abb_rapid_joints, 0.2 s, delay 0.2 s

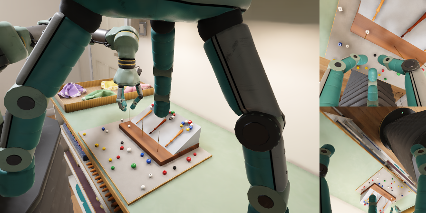R joints 120 42 -78 122 -99 129 96, 330 -170 360, 0 0 -100, -57 82 0, 142, tips 0 -82 147, 71 41 147, -71 41 147. L joints 108 73 -108 120 -119 105 3, 390 378 149, 0 0 -100, 98 -18 0, 22, tips 0 19 146, 16 -10 146, -16 -9 146. Torso joints 331. Base. Camera 299 -282 448, 29 87 -41, 95 -29 7
T_ROB_R: MoveAbsJ [120.3,41.7,-78.4,122.3,-99.2,128.8,96.1], vmax, fine, tool0;
T_ROB_R: g_MoveTo 142.1;
T_ROB_R: Set_thumb [0.0,-81.8,146.7];
T_ROB_R: Set_index [70.7,40.7,146.7];
T_ROB_R: Set_middle [-70.7,40.7,146.7];
T_ROB_L: MoveAbsJ [108.0,72.7,-107.5,119.9,-119.1,105.3,2.7], vmax, fine, tool0;
T_ROB_L: g_MoveTo 22.2;
T_ROB_L: Set_thumb [0.0,19.3,146.2];
T_ROB_L: Set_index [16.5,-9.9,146.5];
T_ROB_L: Set_middle [-16.3,-9.4,146.3];
Set_torso [331.4];
Set_base [0.0,0.0,0.0];

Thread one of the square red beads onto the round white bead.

T_ROB_R: MoveAbsJ [120.3,41.7,-78.4,122.4,-99.2,128.8,96.2], vmax, fine, tool0;
T_ROB_L: MoveAbsJ [102.1,67.7,-104.5,129.7,-120.5,101.9,38.0], vmax, fine, tool0;
T_ROB_L: g_MoveTo 22.6;
T_ROB_L: Set_thumb [0.0,19.4,146.2];
T_ROB_L: Set_index [16.7,-10.1,146.0];
T_ROB_L: Set_middle [-16.1,-9.2,145.6];
Set_base [0.2,0.0,0.0];
